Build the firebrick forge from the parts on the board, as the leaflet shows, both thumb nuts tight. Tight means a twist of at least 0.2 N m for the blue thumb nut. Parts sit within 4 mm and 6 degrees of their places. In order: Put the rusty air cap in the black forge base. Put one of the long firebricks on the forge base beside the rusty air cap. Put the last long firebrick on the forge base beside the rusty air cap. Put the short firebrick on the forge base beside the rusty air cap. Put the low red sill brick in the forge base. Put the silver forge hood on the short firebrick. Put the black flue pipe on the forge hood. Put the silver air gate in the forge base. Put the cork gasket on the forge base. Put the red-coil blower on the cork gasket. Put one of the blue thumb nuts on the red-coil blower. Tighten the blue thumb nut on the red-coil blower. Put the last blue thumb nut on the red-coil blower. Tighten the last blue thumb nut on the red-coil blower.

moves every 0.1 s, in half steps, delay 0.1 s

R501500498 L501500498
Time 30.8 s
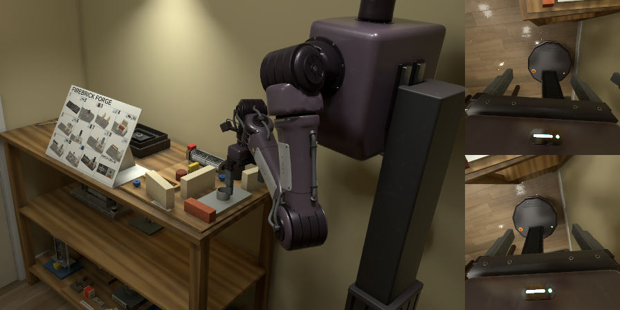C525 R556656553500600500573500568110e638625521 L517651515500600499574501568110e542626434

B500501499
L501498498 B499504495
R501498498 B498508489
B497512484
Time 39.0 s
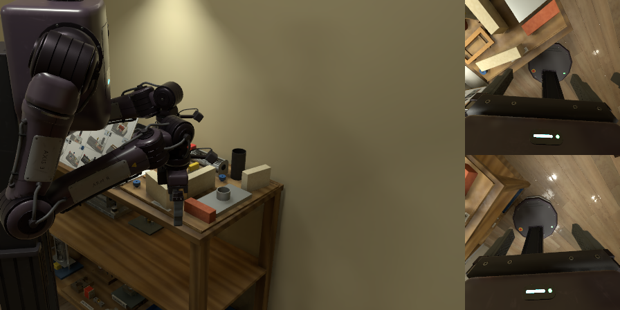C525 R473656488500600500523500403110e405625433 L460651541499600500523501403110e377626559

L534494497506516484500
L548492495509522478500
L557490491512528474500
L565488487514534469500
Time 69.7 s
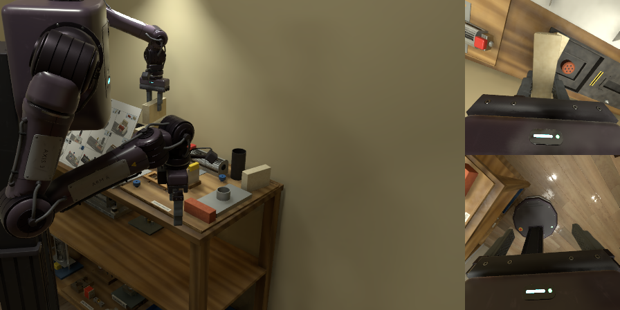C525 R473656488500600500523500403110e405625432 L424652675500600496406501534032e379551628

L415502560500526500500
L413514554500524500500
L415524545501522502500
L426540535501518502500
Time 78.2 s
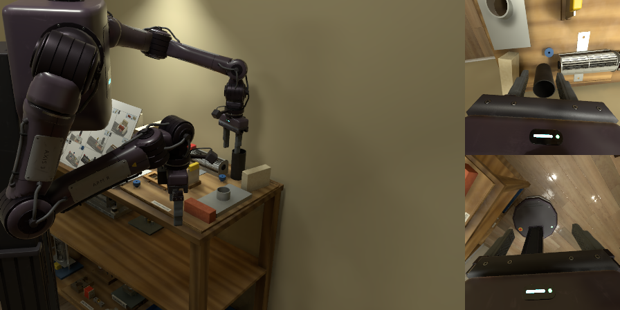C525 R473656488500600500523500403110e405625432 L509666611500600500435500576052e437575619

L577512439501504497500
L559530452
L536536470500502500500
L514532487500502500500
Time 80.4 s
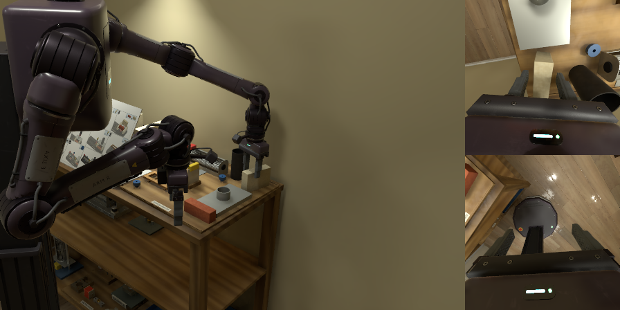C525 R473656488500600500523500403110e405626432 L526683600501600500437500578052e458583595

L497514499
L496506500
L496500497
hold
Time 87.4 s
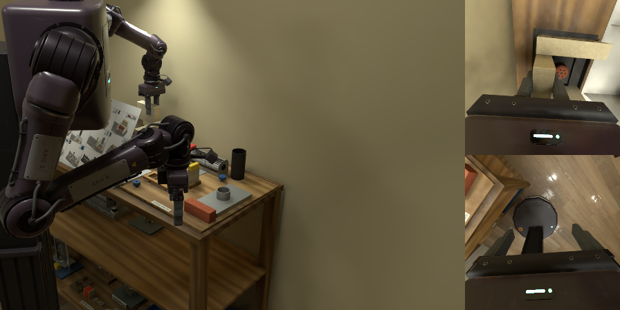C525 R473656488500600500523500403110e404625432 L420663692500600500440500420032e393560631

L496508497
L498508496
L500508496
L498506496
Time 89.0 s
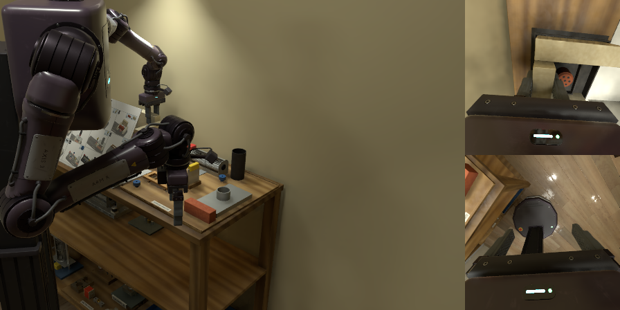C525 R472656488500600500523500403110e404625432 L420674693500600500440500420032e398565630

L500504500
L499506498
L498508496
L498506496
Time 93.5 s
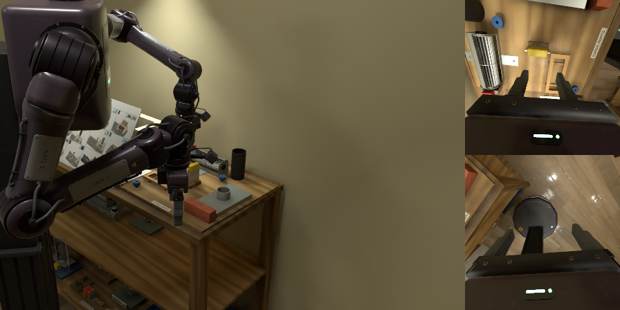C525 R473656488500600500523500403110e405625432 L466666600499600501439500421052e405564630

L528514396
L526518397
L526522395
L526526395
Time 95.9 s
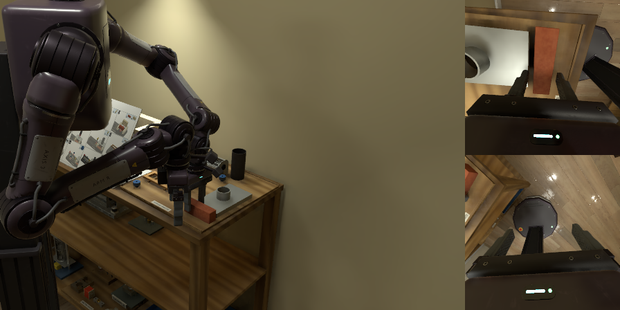C525 R473656488500600500523500403110e405625432 L479692554500600501437501422052e442588609

L499498498500500500460
L500498500500500500460
L499498498500500500460
L497498499
L497498499500500500460
L497500499500500500468
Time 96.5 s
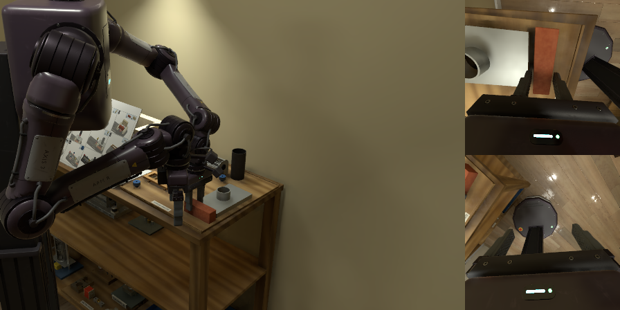C525 R473656488500600500523500403110e405625432 L479692554499600501437500422032e442588609

L497498499
L497488499
L498474501
L498450510
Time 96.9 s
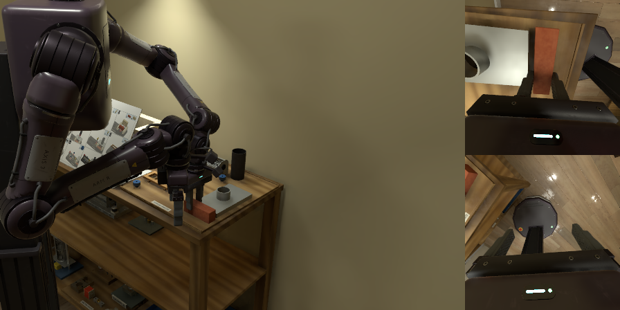C525 R473656488500600500523500403110e405625432 L479691555499600501437500422032e442588609

L493430523e489462529
L485422543e473452541
L477424564e454450548
L471438580e439452549
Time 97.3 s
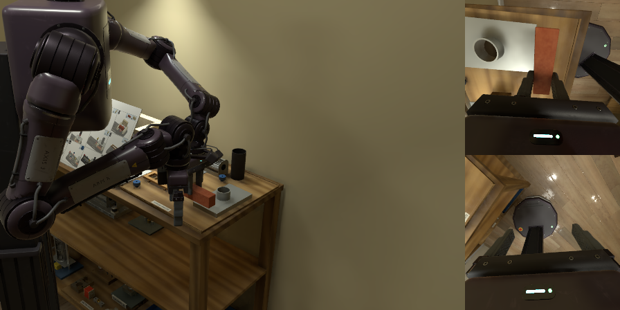C525 R473656488500600500523500403110e405625432 L477678560500600501437500422032e438580616

L469450588
L465460594503498501500
L461468596
L459474597
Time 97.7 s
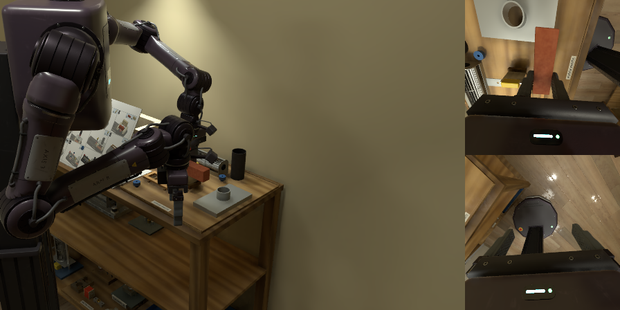C525 R472656488500600500523500403110e405625432 L471666580499600502438501422032e422570626

L460480598501500502500
L458484597
L455486597
L452488596503498501500
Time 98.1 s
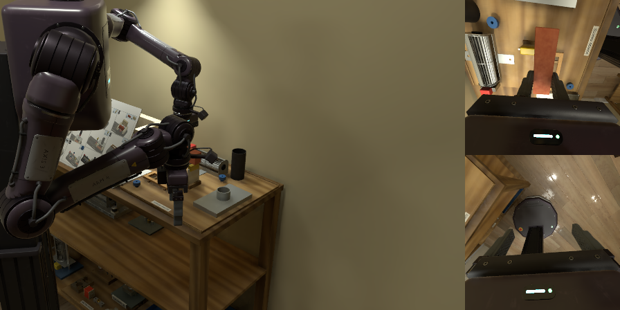C525 R472656488500600500523500403110e405625432 L462662602498600502438500422032e403563631

L451488594
L449488593
L447488594
L447488594503500501500
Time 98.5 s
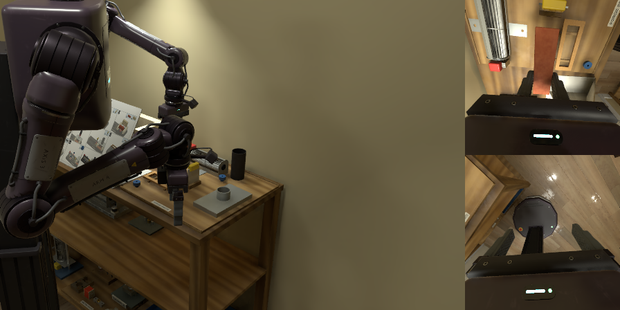C525 R473656488500600500523500403110e405625432 L451660623497600503438500421032e388557630

L446488592
L443488589e465490492
L439488586503498501500e466494489
L434488584
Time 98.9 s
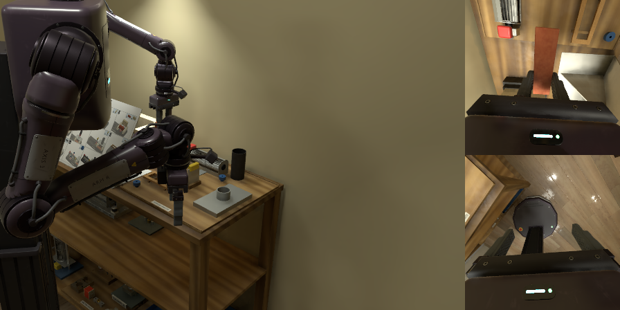C525 R473656488500600500523500403110e405625432 L439658645496600503438500421032e378553628

L428490581
L421490572
L418488565503500501500
L410490558
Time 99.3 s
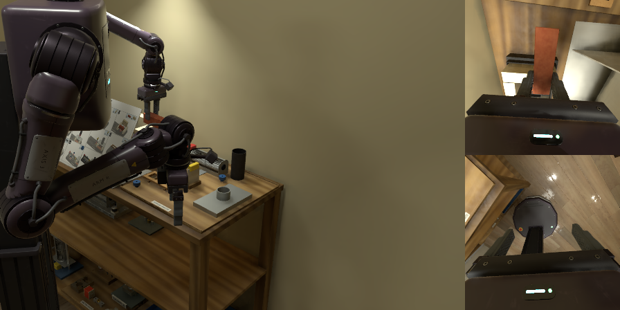C525 R473656488500600500523500403110e405626433 L425657661496600504439501421032e372550625

L409492550501498502500
L414496538e480494490
L425498529
L442502518
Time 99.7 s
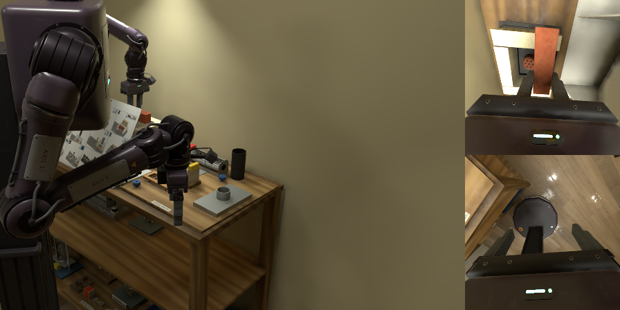C525 R472656488500600500523500403110e405625433 L404656675495600505439500421032e366547623

L456506510
L478512504
L493514499
L500512496
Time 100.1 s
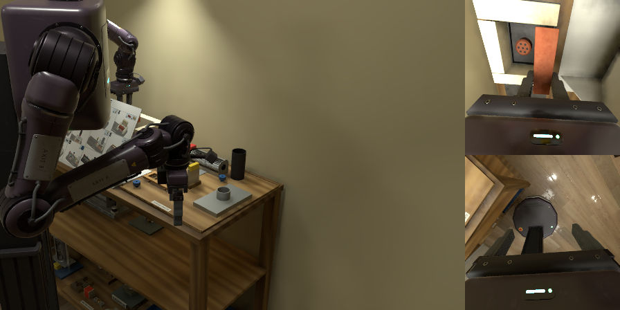C525 R472656488500600500523500403110e405625433 L394658678495600505439501421032e365546622

L498508496
hold
hold
hold
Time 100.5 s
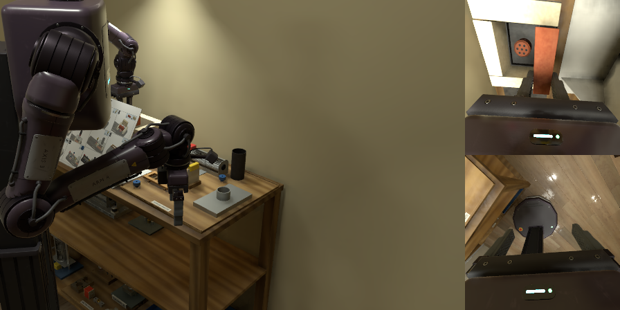C525 R473656488500600500523500403110e405625433 L394661678494600505439500421032e366547622

L498498496
L497502495
L495504494
L496506495
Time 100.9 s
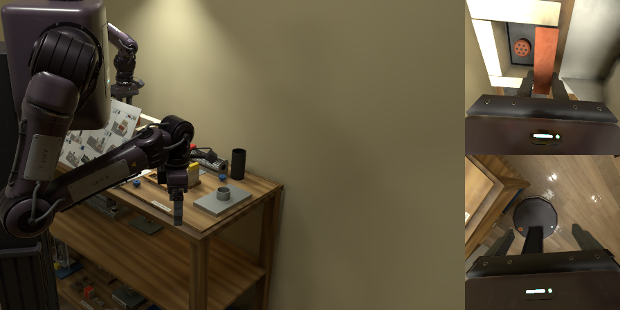C525 R472656488500600500523500403110e405625433 L394661678495600505439501420032e366547622

L500506496
L504506494
L504504494
L500504496497500495500
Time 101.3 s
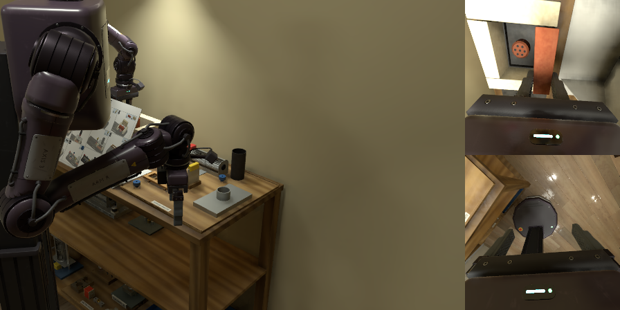C525 R472656488500600500523500403110e405625433 L394663677494600505439501420032e367548623

L496504497496500491500
L495502498497500493500
L496502497496500497500
L499504498
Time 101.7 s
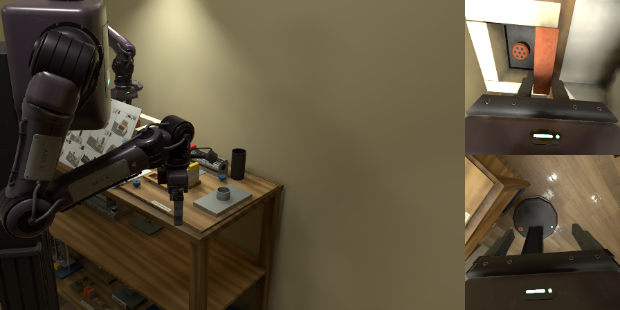C525 R473656488500600500523500403110e405625433 L394665677499600503439501420032e367548623

L499504498499500498500
L499506498
L496508497
L496508495
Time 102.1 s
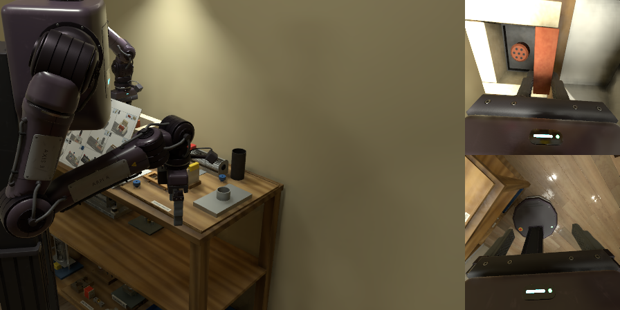C525 R473656488500600500523500403110e405625433 L394667677500600501439501420032e368549624

L498506496
L499506498
L499508498
L498508496
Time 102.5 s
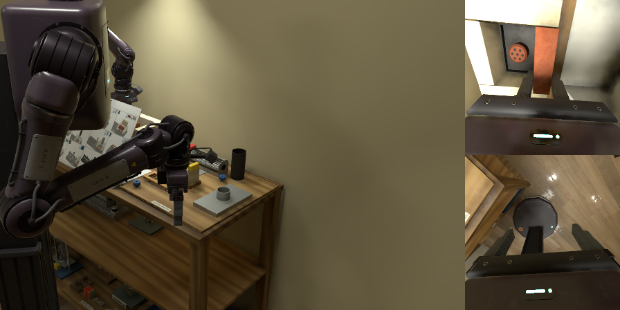C525 R472656488500600500523500403110e405625433 L394670677500600501439501420032e369550624

L498506496
L498506496
L500508496
L501508497
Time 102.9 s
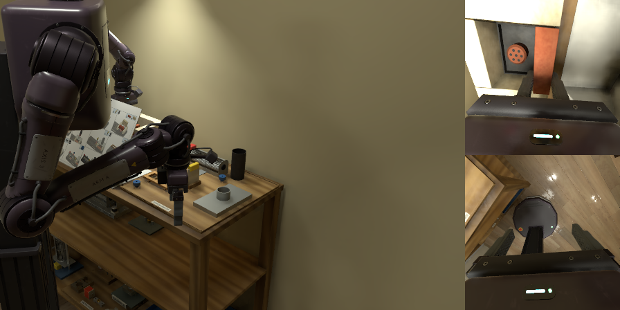C525 R473656488500600500523500403110e405625433 L394672677499600501439501420032e371550625

L499508498
L498508496
L498506496
L498506496
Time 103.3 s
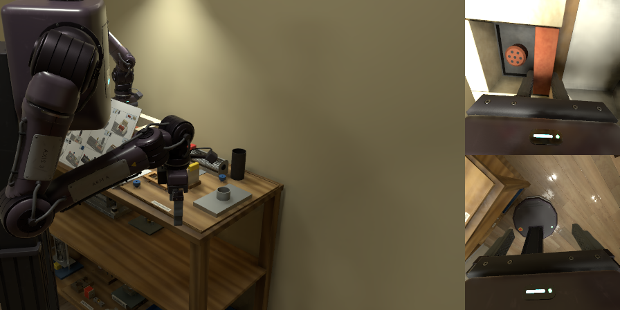C525 R473656488500600500523500403110e405625433 L394675677500600501439501420032e372552626

L498508496
L499508498
L496506497
L496504495
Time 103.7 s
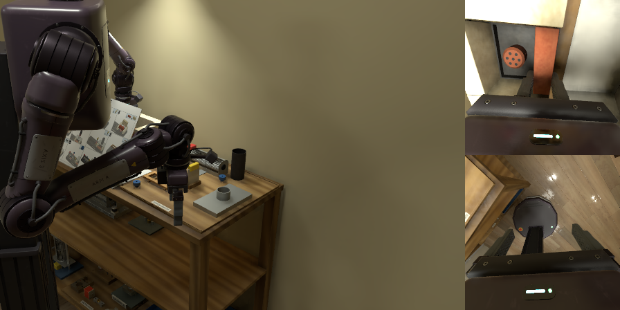C525 R473656488500600500523500403110e405625433 L394677677500600501440501420032e374553626

L497504493
L497504495
L498506496
L496508497
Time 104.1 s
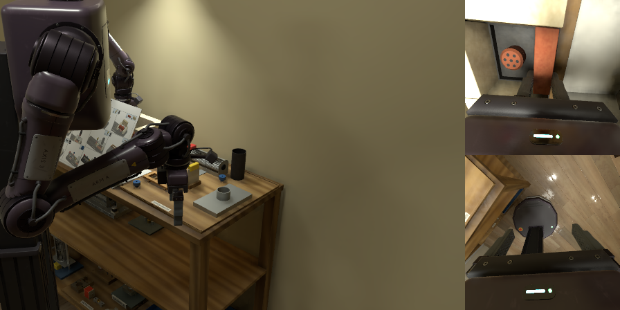C525 R473656488500600500523500403110e405625433 L394679677500600502439501421032e375553627

L498508496
L498506496
L498506496
L496506497
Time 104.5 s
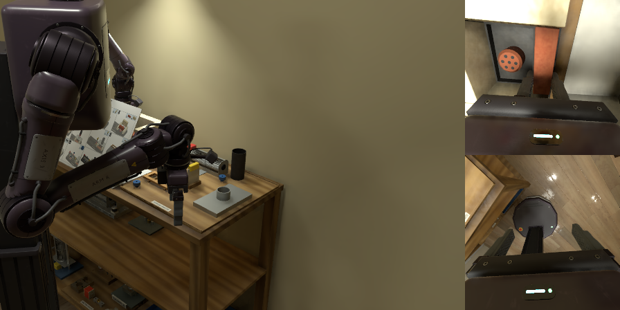C525 R473656488500600500523500403110e405625433 L394682677500600501439501420032e377554627

L498504496
L498500496
hold
hold
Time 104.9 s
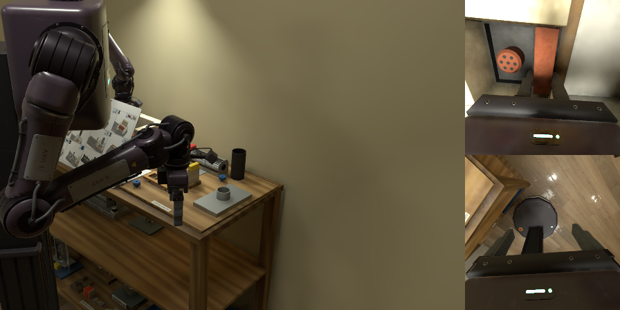C525 R473656488500600500523500403110e405625433 L394683677500600501439501420032e378555628

L498502496500500500515
L498498496500500500510
L500488496
L503474496
L511454490
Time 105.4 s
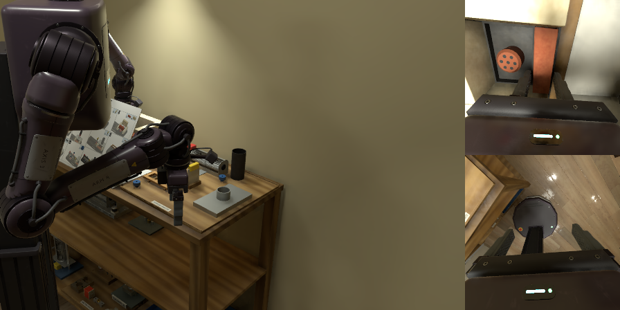C525 R473656488500600500523500403110e405625433 L394681677500600501439501420042e377554628

L521434483500500500525
L544428471
L564434461
L579452452
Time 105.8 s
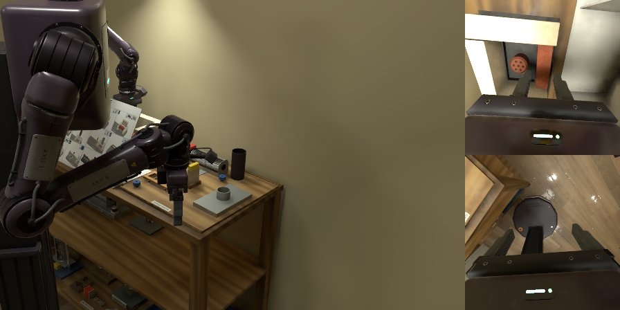C525 R472656488500600500523500403110e405625433 L401668672500600501439501421048e370549624

L587470446
L589484440e512514507
L587492437499502498500
L586500433
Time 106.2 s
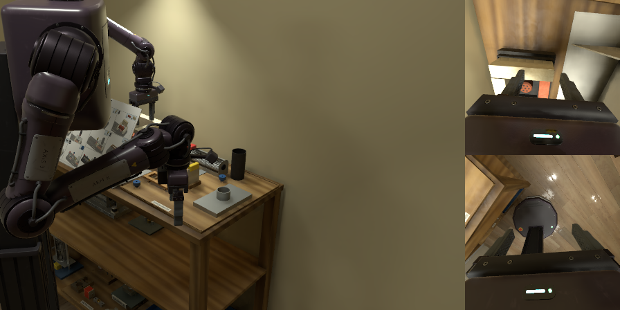C525 R473656488500600500523500403110e405625433 L420662661500600501439501421067e369549624

L582504430
L581506428
L581508428
L578512426
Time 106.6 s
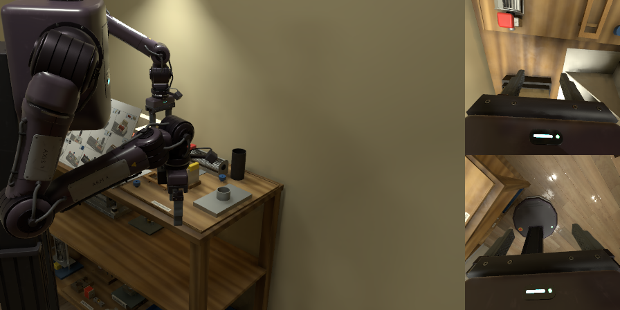C525 R473656488500600500523500403110e405625432 L439663646500600501439501421067e377553627

L572512424
L572510422500502500500
L573508421
L572508422
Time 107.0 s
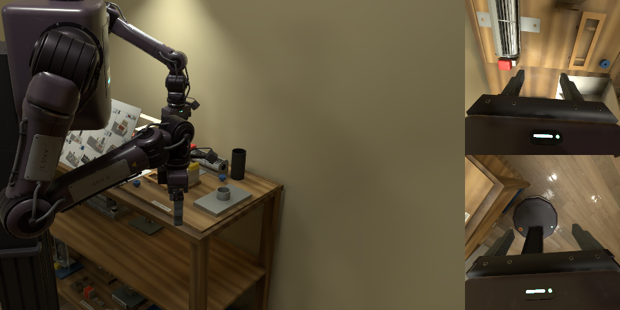C525 R473656488500600500523500403110e405625432 L456666629500600501438501422067e390558630

L572510422
L571510420e582522495
L571508420e585522489
L570508418e584524482
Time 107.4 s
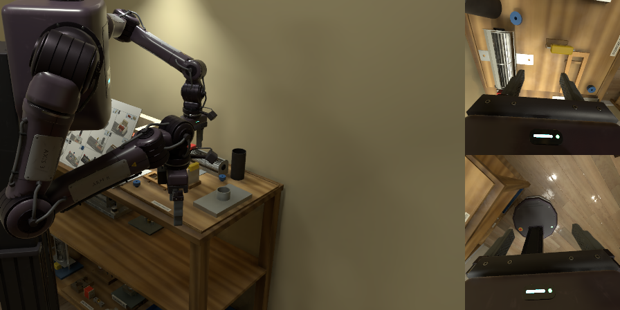C525 R473656488500600500523500403110e405625432 L473669612500600501438501422067e407564630

L564514415500502500500e584526476
L564514415e585526469
L565516416e584524463
L563518417
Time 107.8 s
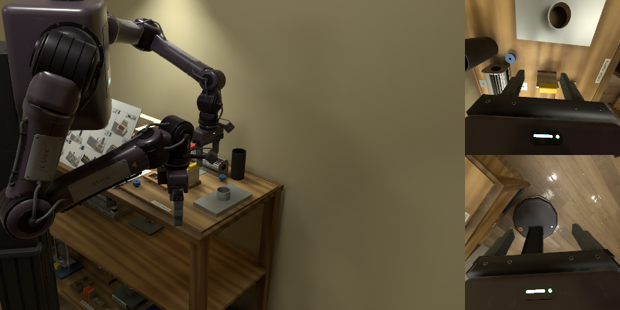C525 R473656488500600500523500403110e405625432 L488672594500600501437501422067e426569625

L558522417
L549528426
L537532443
L520530466
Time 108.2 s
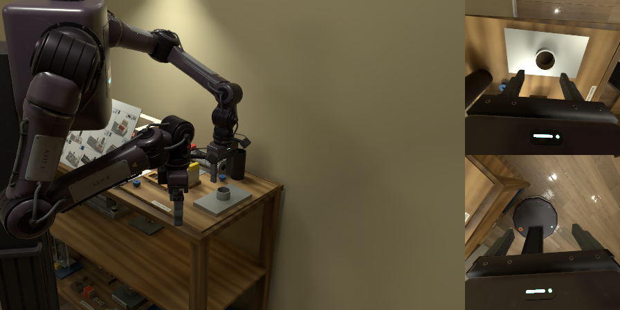C525 R473656488500600500523500403110e405625432 L500678578500600501437501422067e443576614

L503524488
L497512499
hold
hold
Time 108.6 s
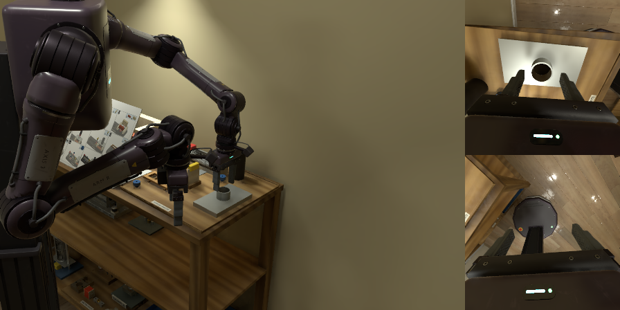C525 R472656488500600500523500403110e405625432 L502683575500600501437501422067e446579610

hold
L499504498
L497510499
L498520501500502500500
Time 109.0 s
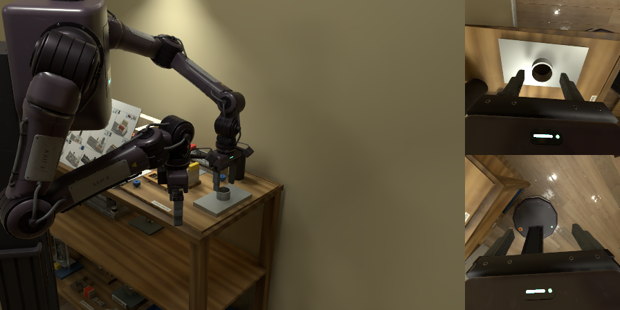C525 R473656488500600500523500403110e405625432 L502683575500600501437501422067e446579610

L500530500
L499534498
L499532498
L497522499
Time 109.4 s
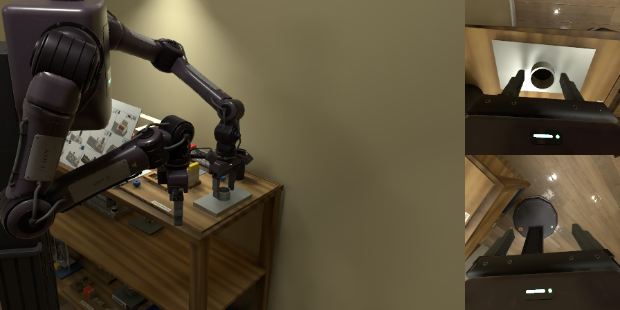C525 R473656488500600500523500403110e405625432 L502690575500600501437501423067e447582608

L497512499
hold
hold
L497498499500500500460
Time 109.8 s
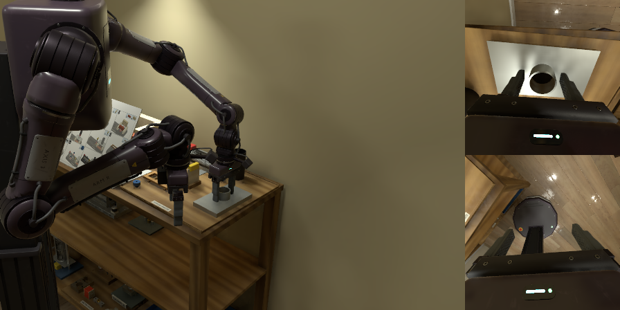C525 R473656488500600500523500403110e405625432 L502693575500600501437501423067e447584607

L499498498500500500460
L499498498500500500460
L497498499500500500460
L497498499500500500460
L497498499500500500490
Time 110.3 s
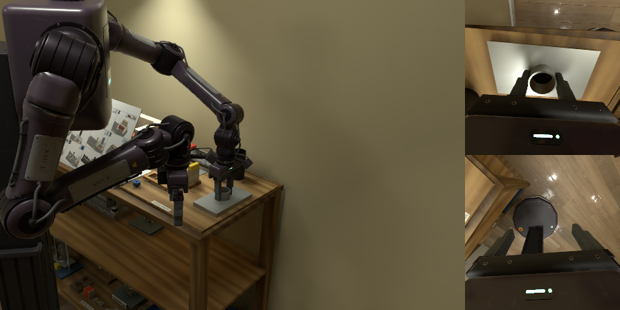C525 R473656488500600500523500403110e405625432 L502693575500600501437501423047e447584607

L497498499500500500490
L497488499500500500490
L496474500e500484509
L495450503499498498500e494472520
L486430507499494498500e485468529
